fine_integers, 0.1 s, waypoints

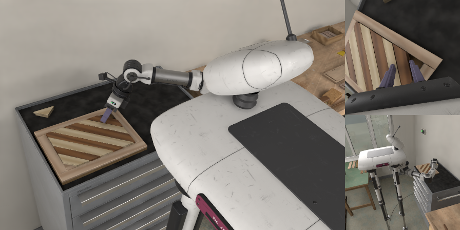R 702 62 49, 16 37 -91, 70 -69 -16, 38. Base. Camera -195 521 978, 56 -49 -67, -57 -81 12
70168,6240,4907,-26164,-10427,-4235,3807,0,0,0

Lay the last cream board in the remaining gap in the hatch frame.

72211,8696,7469,-27797,-7027,-4957,5107,-24,21,3
